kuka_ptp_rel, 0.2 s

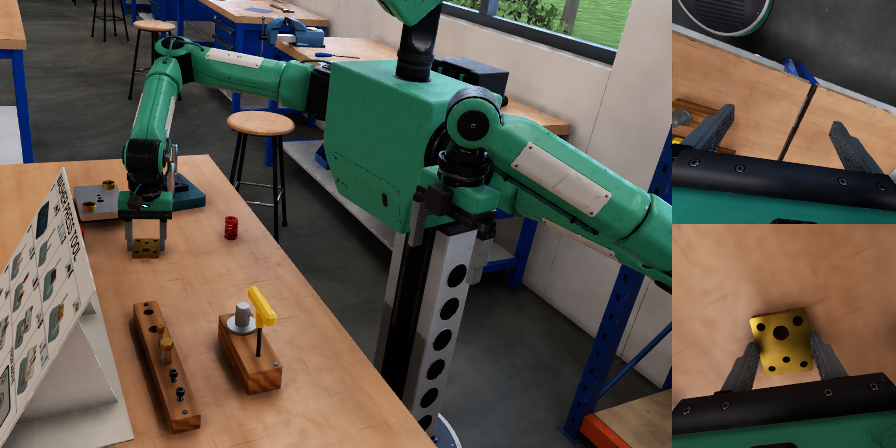R joints 95 52 -114 112 -95 70 -7, 525 -262 895, 0 0 -100, 92 -39 0, 58. L joints 105 90 -73 132 -67 113 -133, 333 418 1172, 0 0 -100, 0 100 0, 110. Torso joints 657. Base. Camera 970 955 1592, -56 -70 -43, -81 58 11

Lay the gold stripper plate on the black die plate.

R: PTP_REL {A1 0.96, A2 0.38, A3 0.66, A4 0.37, A5 1.15, A6 1.17, A7 -0.35}
R: GRIP(47.8)
L: PTP_REL {A1 0.01, A2 0.06, A3 0.01, A4 0.04, A5 0.01, A6 0.00, A7 -0.02}
